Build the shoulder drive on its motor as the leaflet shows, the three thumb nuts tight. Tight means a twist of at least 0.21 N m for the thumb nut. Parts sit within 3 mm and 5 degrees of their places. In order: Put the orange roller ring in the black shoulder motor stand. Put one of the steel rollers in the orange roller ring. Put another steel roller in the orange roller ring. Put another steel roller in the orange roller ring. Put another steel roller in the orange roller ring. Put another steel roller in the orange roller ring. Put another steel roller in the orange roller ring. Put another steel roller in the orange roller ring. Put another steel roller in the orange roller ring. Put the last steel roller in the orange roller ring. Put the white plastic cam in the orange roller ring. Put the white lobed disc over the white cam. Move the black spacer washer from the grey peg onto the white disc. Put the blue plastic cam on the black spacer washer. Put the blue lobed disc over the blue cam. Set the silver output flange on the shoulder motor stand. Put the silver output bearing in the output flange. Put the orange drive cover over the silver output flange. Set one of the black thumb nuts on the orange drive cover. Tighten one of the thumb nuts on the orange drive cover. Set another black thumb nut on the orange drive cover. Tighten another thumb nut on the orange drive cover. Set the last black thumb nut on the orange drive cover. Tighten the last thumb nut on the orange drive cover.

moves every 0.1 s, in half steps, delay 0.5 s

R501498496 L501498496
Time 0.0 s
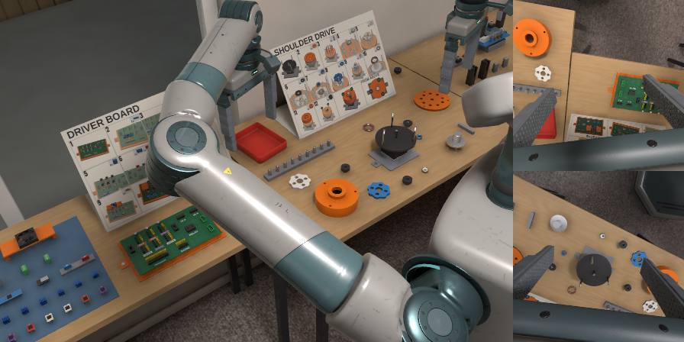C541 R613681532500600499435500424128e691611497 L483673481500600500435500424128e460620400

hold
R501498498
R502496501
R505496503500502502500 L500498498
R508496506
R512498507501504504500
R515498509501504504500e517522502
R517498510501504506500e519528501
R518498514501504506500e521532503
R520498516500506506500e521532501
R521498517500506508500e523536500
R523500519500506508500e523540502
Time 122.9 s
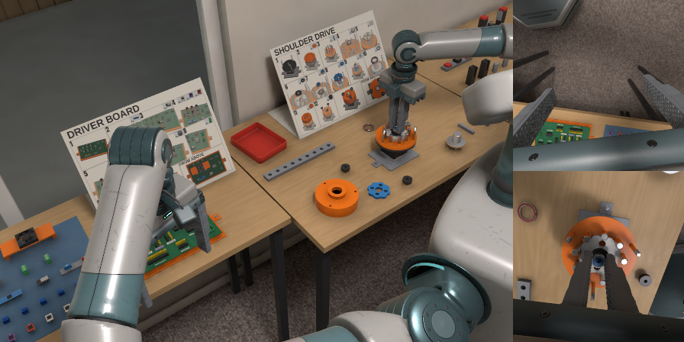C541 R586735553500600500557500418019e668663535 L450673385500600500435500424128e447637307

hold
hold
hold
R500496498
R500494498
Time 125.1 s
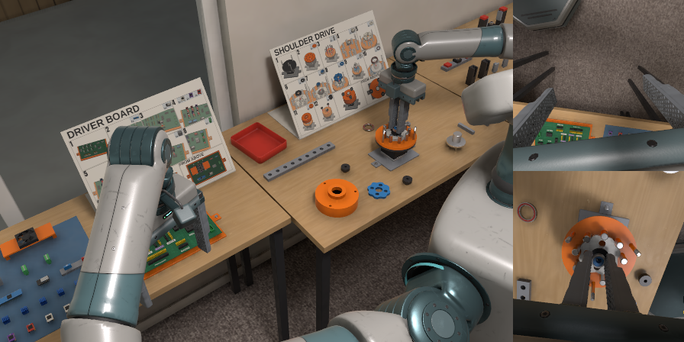C541 R586735553500600500557500418019e668663535 L450673386500600500435500424128e447637307

hold
R501498498
R501504498
R501506498
R501510498
R501510498
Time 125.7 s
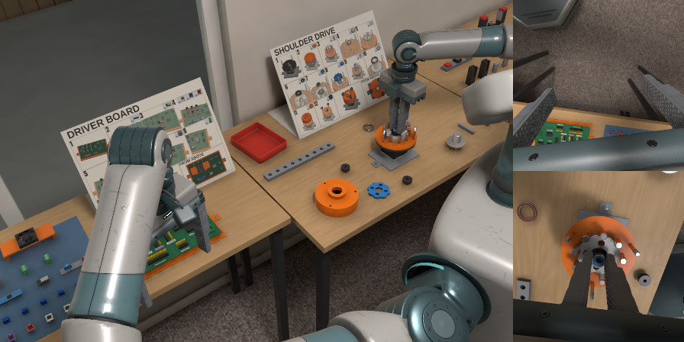C541 R586734553500600500557500418019e669663535 L450673386500600500435500424128e447637307

R501514498
R501498498
hold
hold
hold
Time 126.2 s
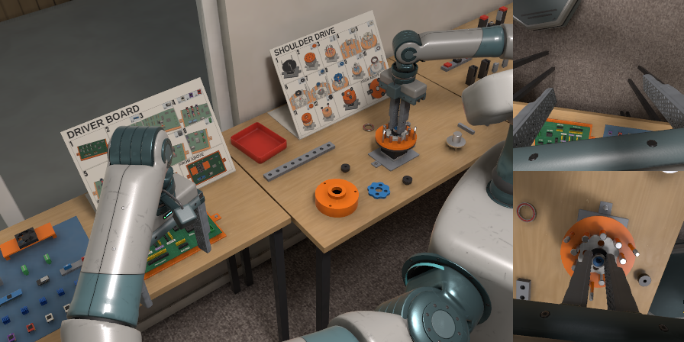C541 R586735553500600500557500418019e669663535 L450673385500600500435500424128e447637307

hold
hold
hold
R501496498
R500494500
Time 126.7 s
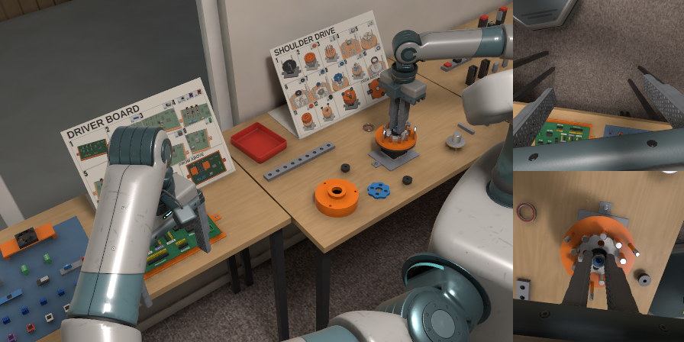C541 R586735553500600500557500418019e669663535 L450673386500600500435500424128e447637307

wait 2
R500502500
R500506500
R500508500
R500508498
R501512498
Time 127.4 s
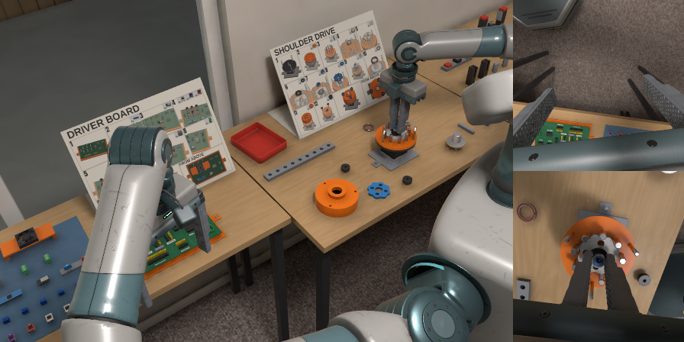C541 R586734553500600500557500418019e669663535 L450673386500600500435500424128e447637307

R500498500
hold
hold
hold
hold
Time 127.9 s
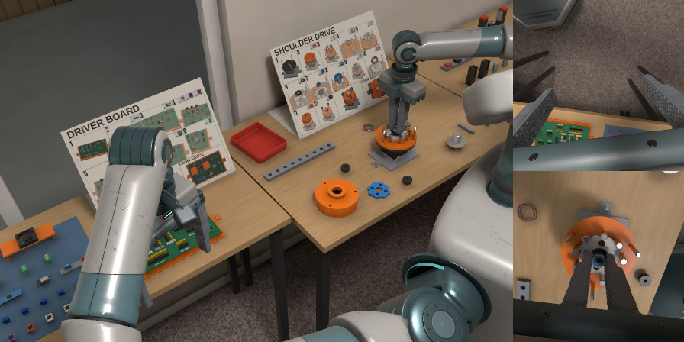C541 R586735553500600500557500418019e668663535 L450673385500600500435500424128e447637307

hold
hold
R501498498
R501496498
R503494497
hold
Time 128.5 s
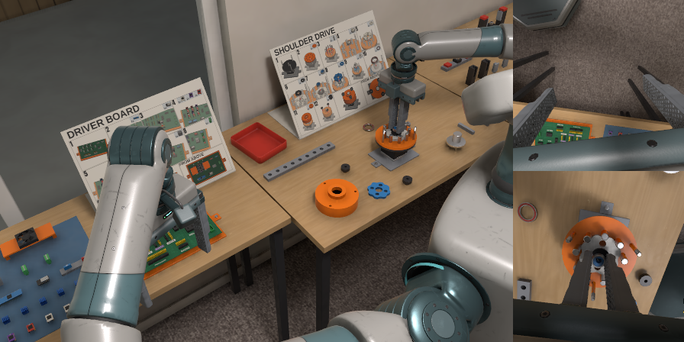C541 R586735553500600500557500418019e668663535 L450673386500600500435500424128e447637307

R503498497
R501502498
R501506498
R500508498
R500510498
R501514498
R502498500
R501498498
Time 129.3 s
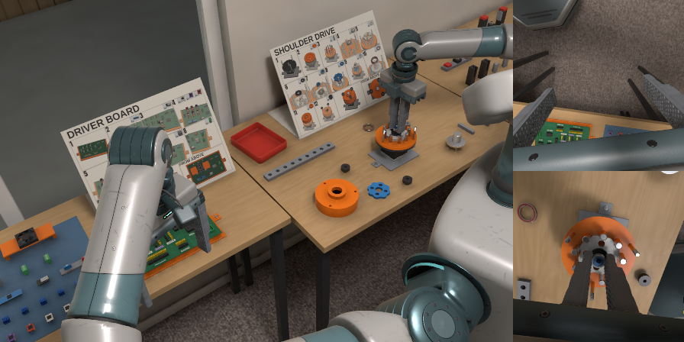C541 R586735553500600500557500418019e669663535 L450673386500600500435500424128e447637307

hold
hold
hold
hold
hold
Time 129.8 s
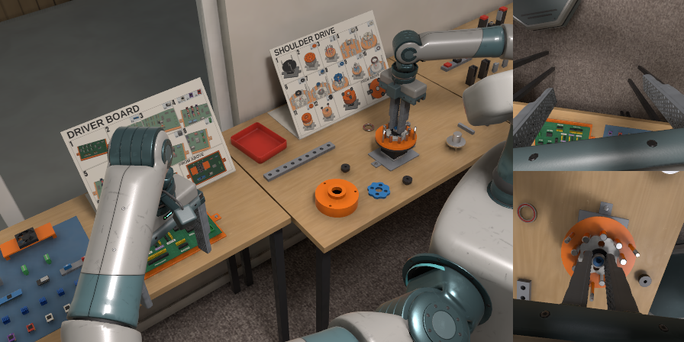C541 R586735553500600500557500418019e669663535 L450673385500600500435500424128e447637307

R500496498
R500494498
hold
R500496498
R500500498
R500504498
R500508498
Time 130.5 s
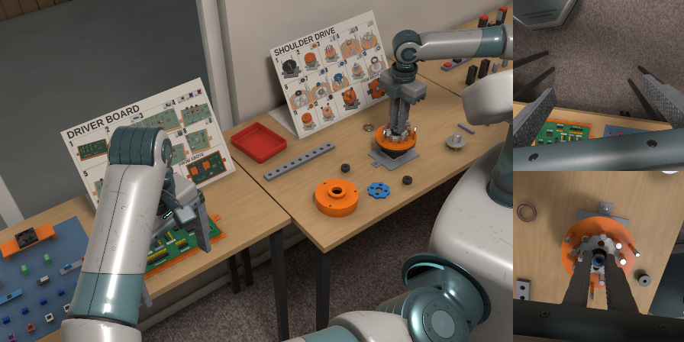C541 R586735553500600500557500418019e669663535 L450673386500600500435500424128e447637307

R500508498
R501510498
R502510500
hold
hold
hold
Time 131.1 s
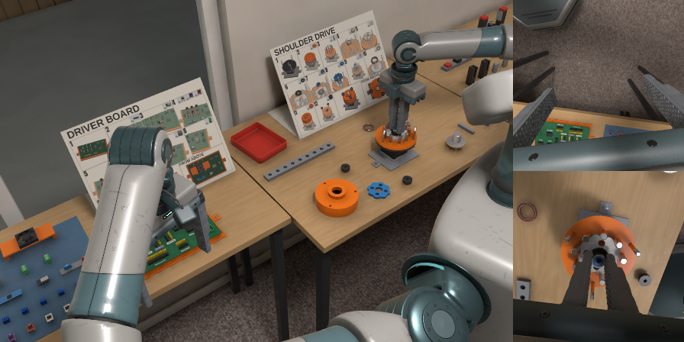C541 R585735553500600500557500418019e668663535 L450673386500600500435500424128e447637307

R502500500502498500510
R502500500500498500506
hold
R500498498500500500500
R500492498
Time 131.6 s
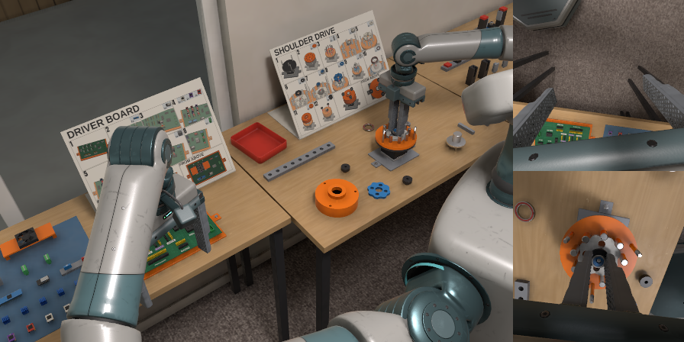C541 R585737553500600500557500418019e668663535 L450673386500600500435500424128e447637307

R500476498
R499454494
R493438479
R483434457500498502500
R465448420500496500500
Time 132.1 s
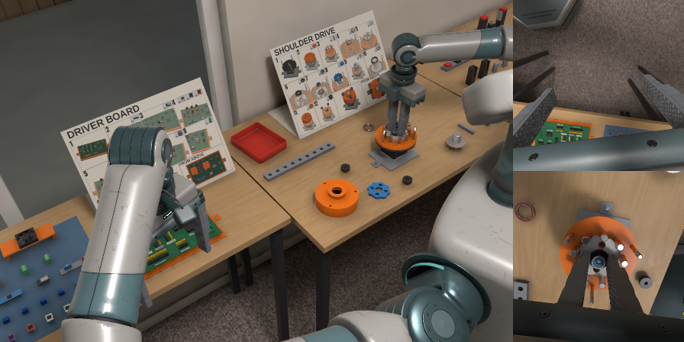C541 R586737553500600500558500418025e668664535 L450673386500600500435500424128e447637307

R450472391500492500540
R442504376500490500540e442486525
R442534376500488500532
R450572391500488500500
R458602405498488500500
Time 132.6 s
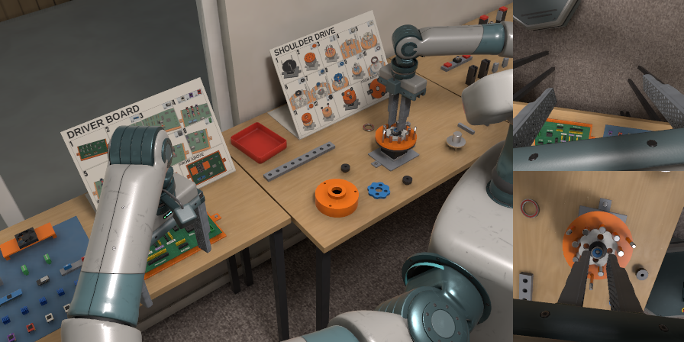C541 R584728549500600500558500419025e667662535 L450673386500600500435500424128e447637307

R465622416498488500500
R467620426498488500500
R475600440
R481572455499494502500
R491542473
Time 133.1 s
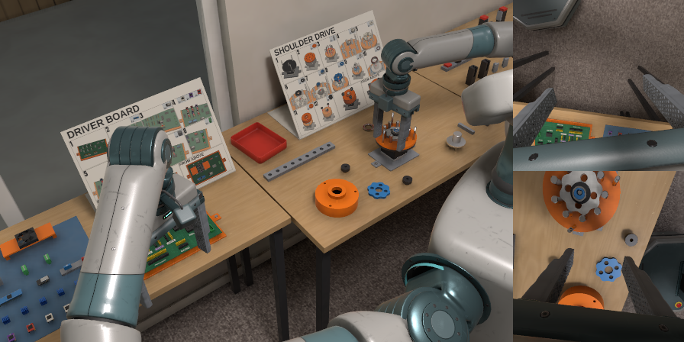C541 R573732527500600501564501423072e655661541 L450673386500600500435500424128e447637307

hold
hold
hold
hold
hold
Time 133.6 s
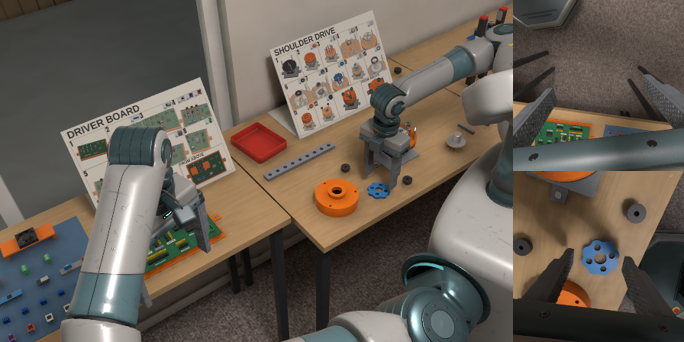C541 R567753515501600500568500427072e645668544 L450673386500600500435500424128e447637307

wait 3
R502508501
R503518503e496500501
R503524503
R502522501
R502516500
hold
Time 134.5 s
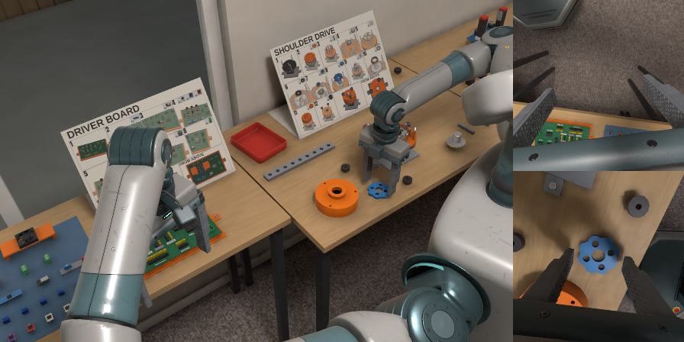C541 R567754514500600500568500427072e645669544 L450673386500600500435500424128e447637307

hold
hold
R501498498500500500460
R501498498500500500460
R501498498500500500460
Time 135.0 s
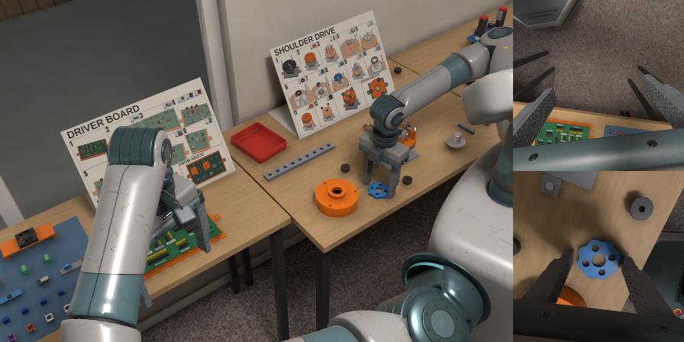C541 R567758515500600500568500427072e644670544 L450673386500600500435500424128e447637307

R502498500500500500490
R502498500500500500490
R502498500500500500490
hold
hold
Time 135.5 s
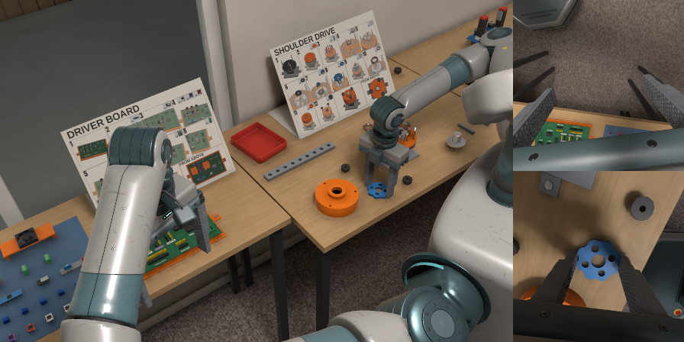C541 R567758515500600500568500427060e644670544 L450673386500600500435500424128e447637307

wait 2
R502478501
R504452507500504500500
R512416524500514500500
R523388544500526500500
R535370564500538500500
R540366577500546500500
R541376580500550500500
R541396582500548498500
R549428595500548498500
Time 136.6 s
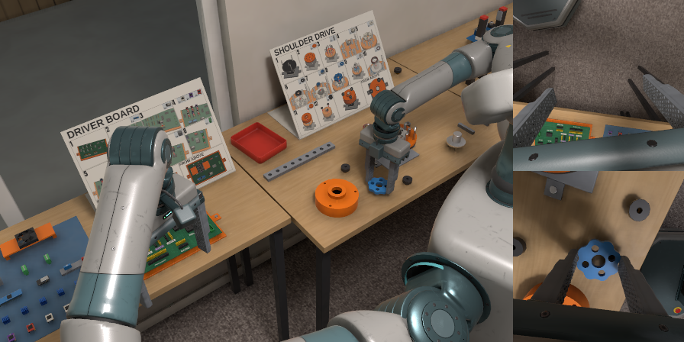C541 R568751517500600500566500425060e649666543 L450673386500600500435500424128e447637307

R556460610500546498500
R559496613502540500500
R553520606502532500500
R539536575
R523542544502510500500
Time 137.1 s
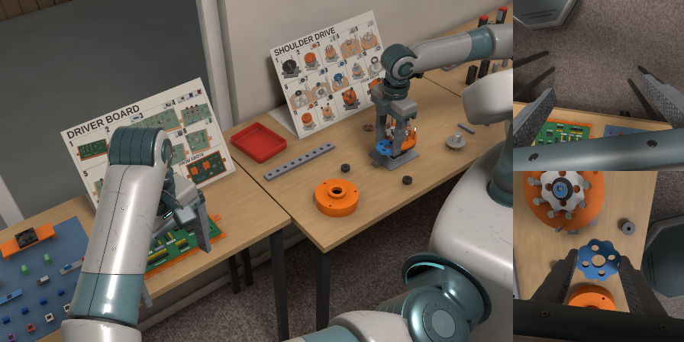C541 R575727532499600500540500408060e661661538 L450673386500600500435500424128e447637307

R511532518
R503518505
hold
hold
hold
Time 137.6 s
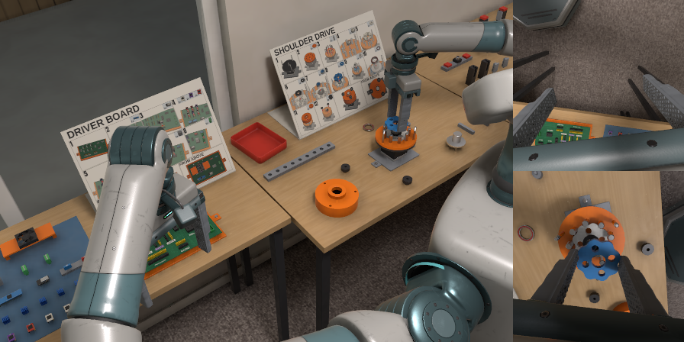C541 R585728551500600499518499402060e669663535 L450673386500600500435500424128e447637307

hold
hold
R500500498
R500504498
R500508498
R501510498e496494501 Le499500504
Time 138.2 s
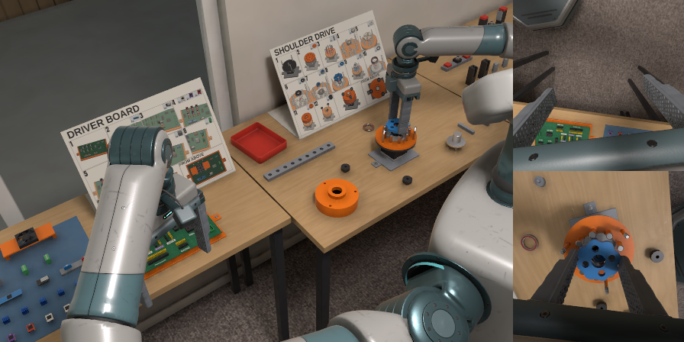C541 R586731553500600500517500401060e669663535 L450673386500600500435500424128e447637307

R501510498
hold
hold
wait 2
R501498498500500500510
R501498498500500500506
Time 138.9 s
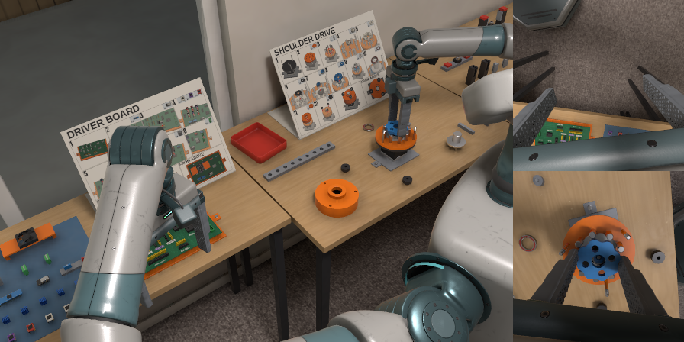C541 R586733553500600500517500401060e669663535 L450673386500600500435500424128e447637307

hold
hold
hold
hold
hold
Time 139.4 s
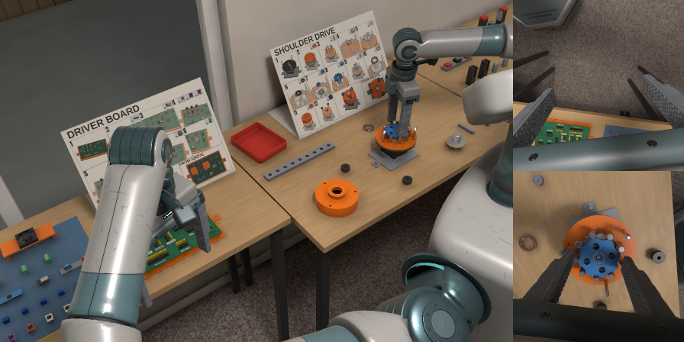C541 R586733553500600500517500401068e669663535 L450673386500600500435500424128e447637307

R504480499
R510462500
R536450503499500504500
R568450508499500511497
R606466511496500517500
R631484514496500526500
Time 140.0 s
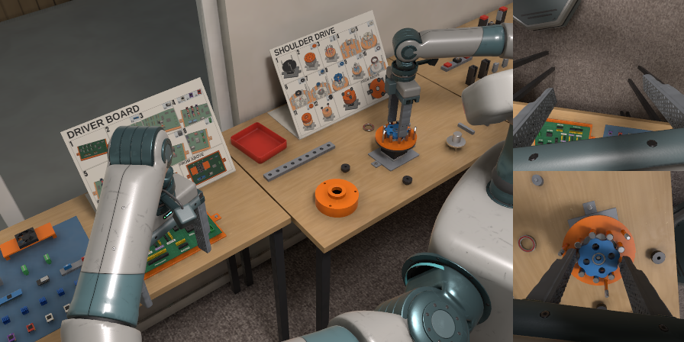C541 R586733553500600500517500401066e669663535 L450673386500600500435500424128e447637307

R646508515495500530500
R648524516494500534500e639546370
R647540517493500537500e620548371
R644548515493502539500
R644554515493502539500
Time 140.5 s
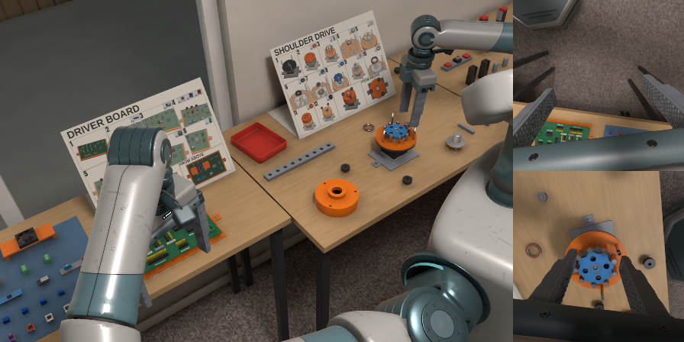C541 R599725554492600498517500402063e684665526 L450673386500600500435500424128e447637307

R644554515495502536500
R638554515496500532500e548542414
R627554513496500526500e531540436
R597554509499500519500
R563548505
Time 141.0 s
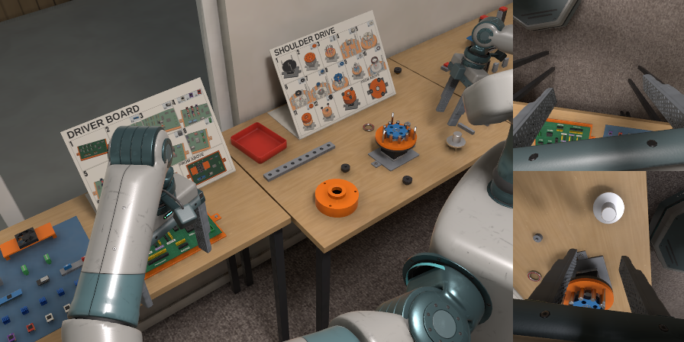C541 R627733558468594494517499401063e708674501 L450673386500600500435500424128e447637307

R533534502
R515516500500500502500
hold
hold
hold
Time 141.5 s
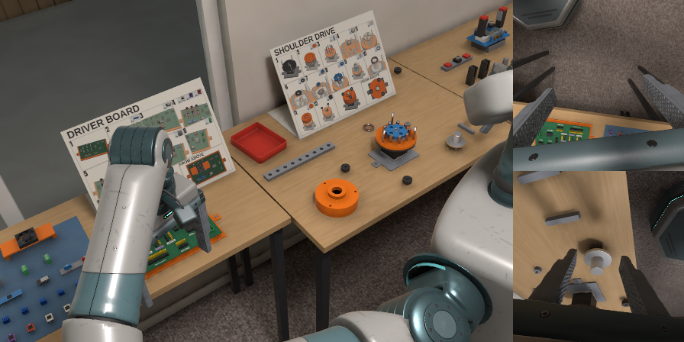C541 R650743561451587492517500401063e714681488 L450673386500600500435500424128e447637307

hold
hold
hold
R499496496
hold
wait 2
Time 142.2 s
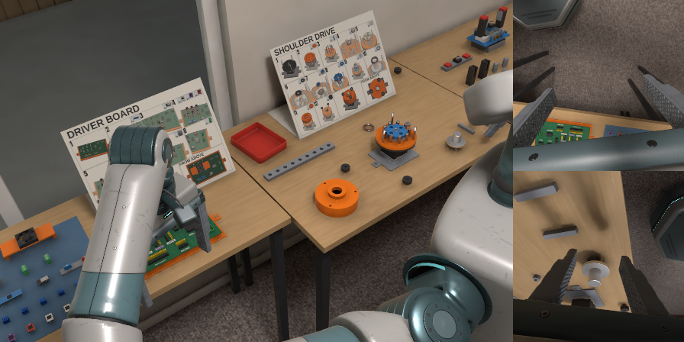C541 R652746561450586492517500401063e714681487 L450673386500600500435500424128e447637307

R482488494503502487475
R461482491505502470500
R426480486510504440500e471444565
R406488480513506418500e439434610
R406508480514506422500
R422528486512504441500
R454540491508502467500
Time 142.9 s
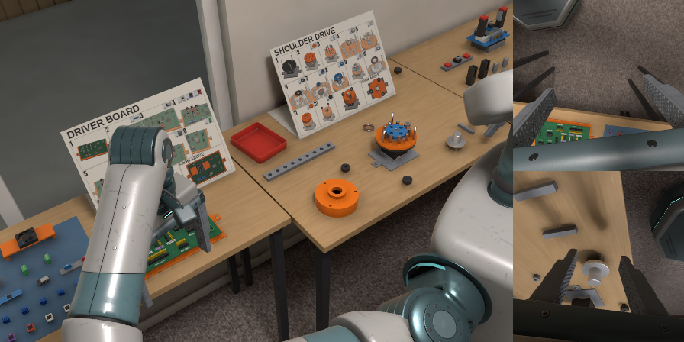C541 R651745561453588492516500401038e714679488 L451673386500600500435500424128e447637307

R478538493
R495524495501500496500
R499512496500500500462
hold
hold
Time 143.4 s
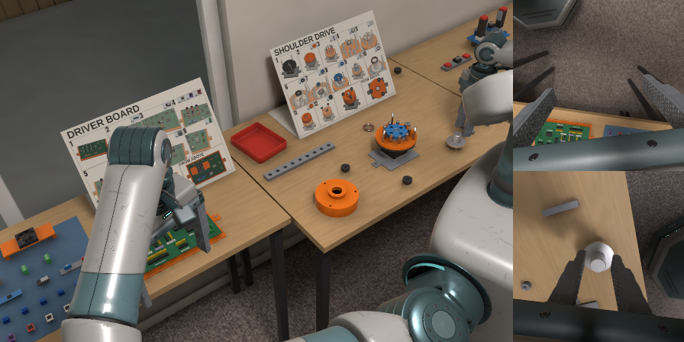C541 R635746558496600499513500401038e703670507 L450673386500600499435500424128e447637307

hold
R500500498500500500500
hold
hold
R498478499
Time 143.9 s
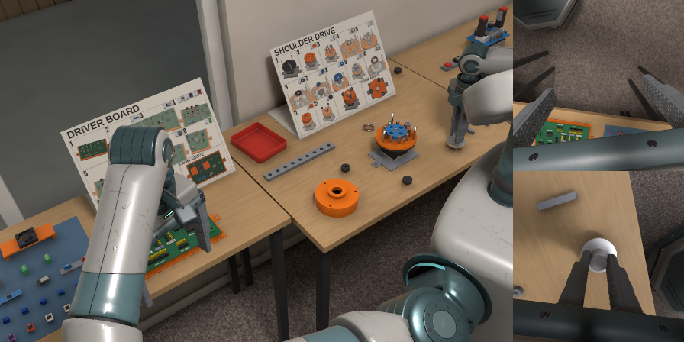C541 R633750557500600500513500401024e702669509 L450673386500600500435500424128e447637307

R491456498500504500500
R468420496500516500500
R442396492500530500500
R413382489500548500500
R391382486500560500500
R381384485500570500500
R376392484500574500500
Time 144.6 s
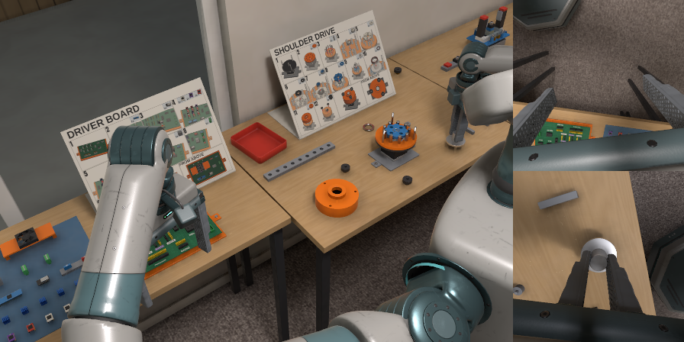C541 R632747557500600500512500401024e701669509 L450673386500600500435500424128e447637307

R366414482500572500500
R357444482499568502500
R368484484499554502500e391474569
R389518487500540502500e410482552
R427538489500524502500e444488531
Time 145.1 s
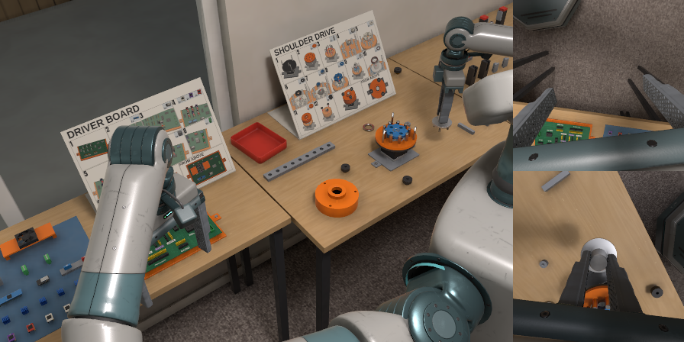C541 R614725556500600501477501403024e689666521 L450673386500600500435500424128e447637307

R461544493
R486530495
R497516497
hold
hold
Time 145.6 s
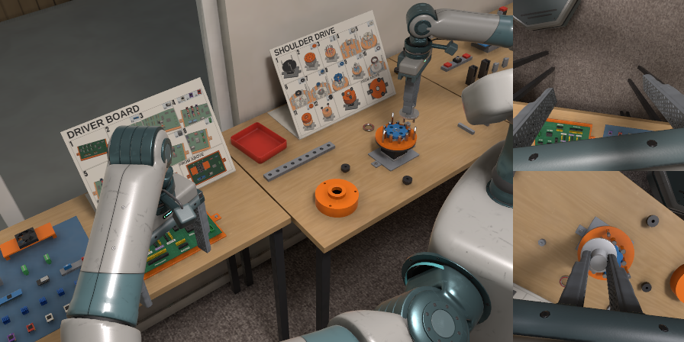C541 R589719553501600500442500419024e670661534 L450673386500600500435500424128e447637307

hold
hold
R500498500
R498500500
R496504501
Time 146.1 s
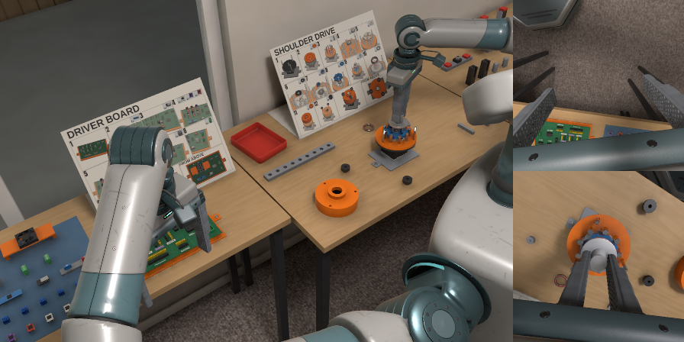C541 R586724553500600500439500421024e669661535 L450673386500600500435500424128e447637307

R498508500
R500510500
R502510500
R502510500
R501510498
R500510498
R500510498
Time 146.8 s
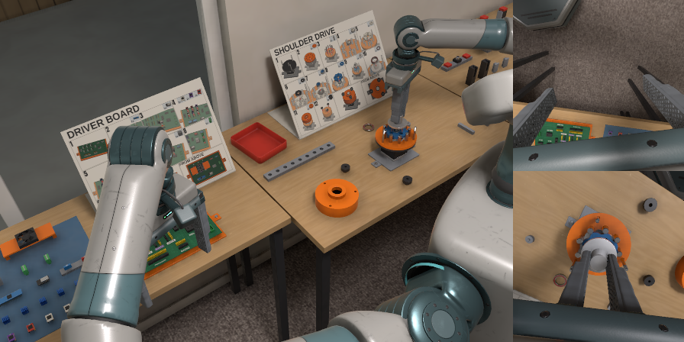C541 R585725553500600500439500421024e669662535 L450673386500600500435500424128e447637307

R501512498
R501512498
R501512498
R501510498
hold
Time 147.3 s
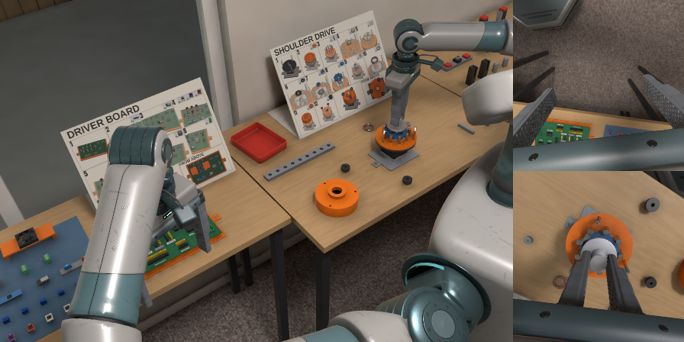C541 R585728553500600500439500421024e669662535 L450673386500600500435500424128e447637307

hold
hold
hold
hold
R501500498
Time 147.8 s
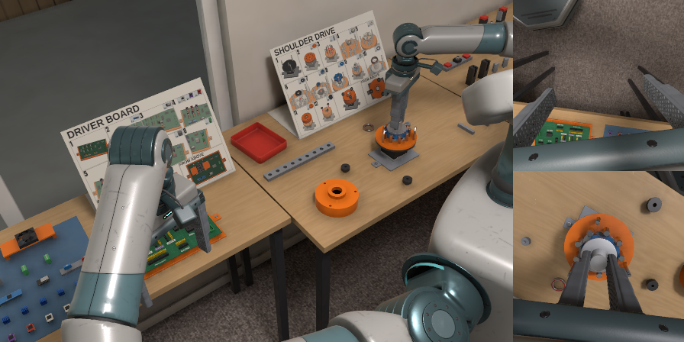C541 R585730553500600500439500421024e669663535 L450673386500600500435500424128e447637307

hold
hold
R502500500500500500510
R502500500500500500508
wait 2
R501488498500500500516
R501468498
R498450507
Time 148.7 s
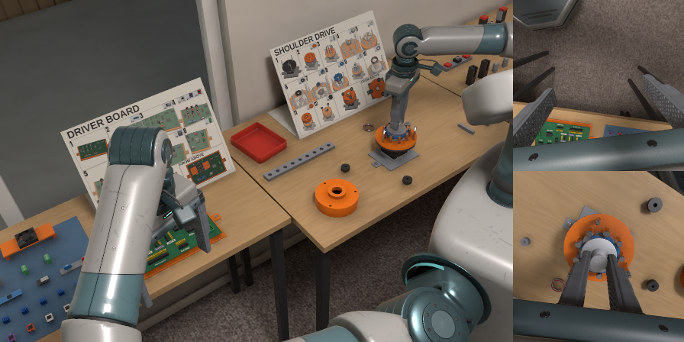C541 R586731553500600500439500421034e669663535 L450673386500600500435500424128e447637307

R491442523
R480454552500498500500
R468480586
R461508609500496500500
R459534615
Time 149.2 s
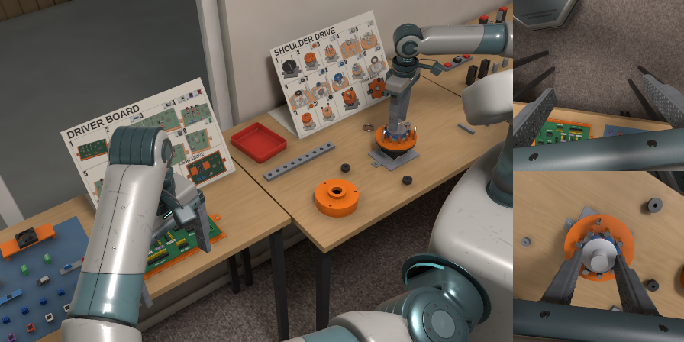C541 R586729553500600500439500421048e669662535 L450673386500600500435500424128e447637307

R463562606502496500500
R469596590502496500500e434514523
R474620577502494500500e436526522
R478632567e438534518
R483622556e448538513
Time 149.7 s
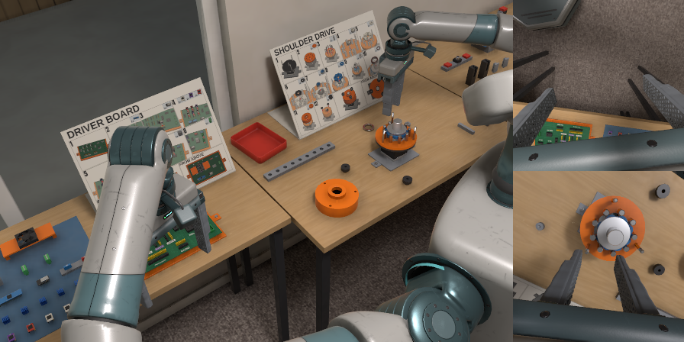C541 R581724567500600499440499420048e659661539 L450673386500600500435500424128e447637307

R486598543504498501500e455534511
R492566527504498501500e467524508
R497536513
hold
hold
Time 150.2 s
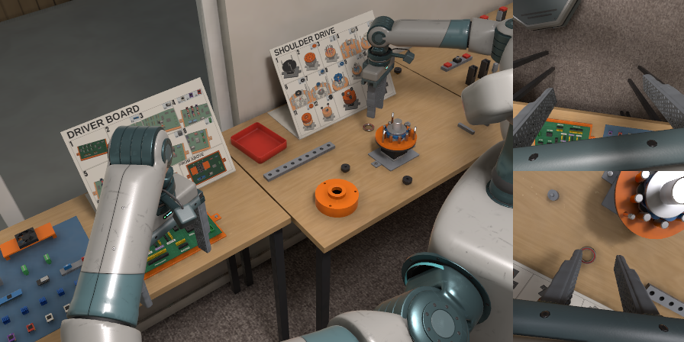C541 R575743584500600498443499418048e647666543 L450673386500600500435500424128e447637307

hold
hold
R500510500500496500500
R502520500500494500500
R502526500500494500500
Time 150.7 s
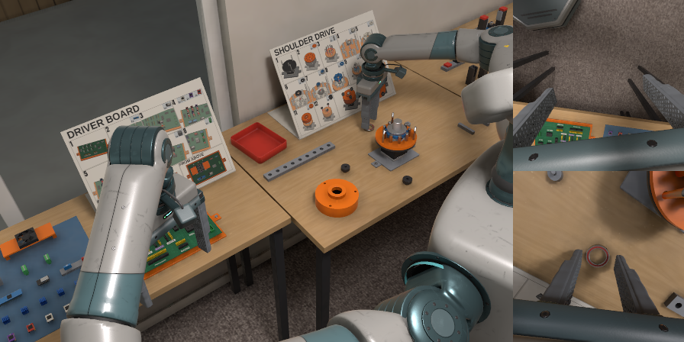C541 R573754588500600500443500418048e644669544 L450673386500600500435500424128e447637307

R502524500
R502516500500498500500
hold
hold
hold
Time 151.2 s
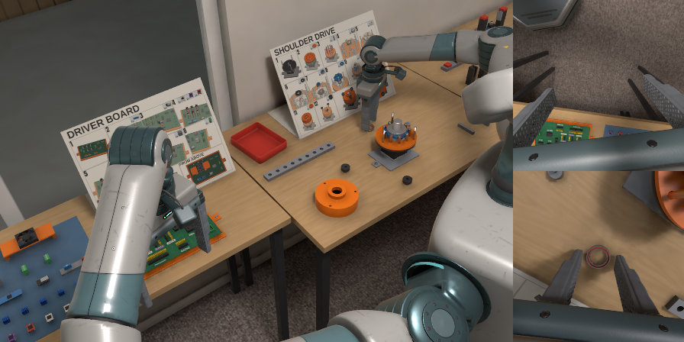C541 R573757589500600500445500416048e643670544 L450673386500600500435500424128e447637307

R501498498500500500460
R501498498500500500460
R501498498500500500490
R500496498500500500490
R500496498500500500490
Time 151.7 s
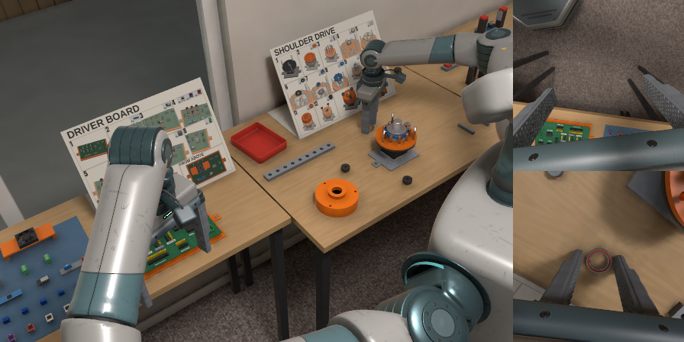C541 R573759589500600500446500416048e643670544 L450673386500600500435500424128e447637307

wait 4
R503480495
R504460491
R509426479500498500500
R514400464
R518378450500498500500
R522368439500498500500e548458486 Le499500504
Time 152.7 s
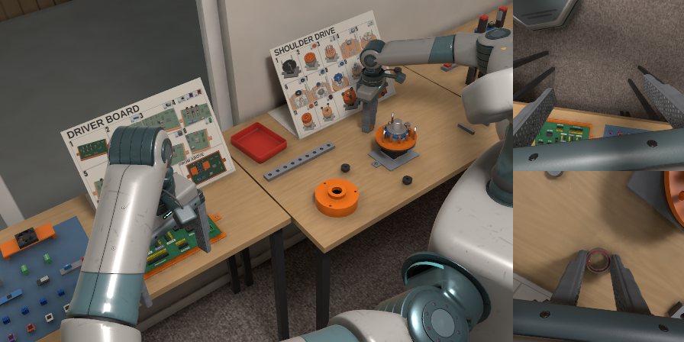C541 R573759589500600500446500416036e643670544 L450673386500600500435500424128e447637307

R524372432
R526382423498496500500
R533408409
R539436393
R542464386498498499500
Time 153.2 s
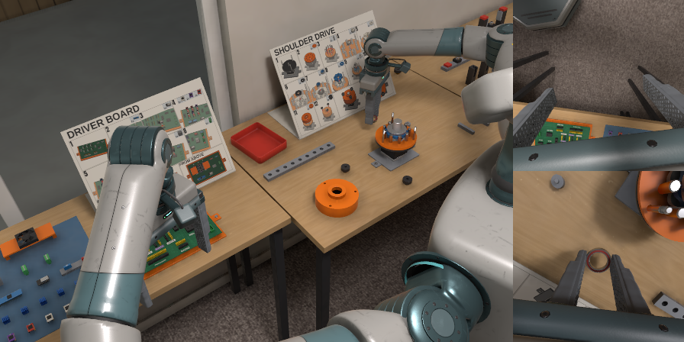C541 R575743583500600501447500415036e651665542 L450673386500600500435500424128e447637307

R540484389
R532502414498498499500
R522514439
R512514466
hold
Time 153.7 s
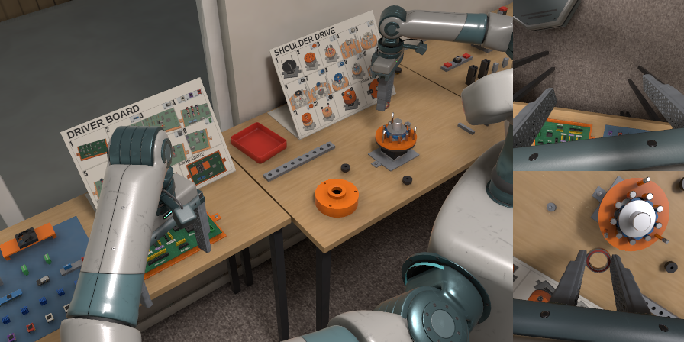C541 R581724567499600501448500414036e663661538 L450673386500600500435500424128e447637307

hold
hold
hold
hold
R501500498
